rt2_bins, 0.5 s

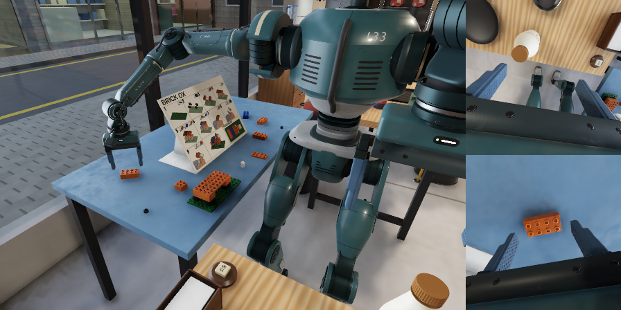R 292 -635 55, 0 0 -100, 70 -71 0, 84. L 512 168 359, 0 0 -100, 0 -100 0, 110. Base. Camera 818 111 575, -75 -43 -50, -50 86 0

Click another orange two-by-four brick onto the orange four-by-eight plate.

0 128 128 120 128 128 126 78 128 128 128 128 128 128 0 128 128 128
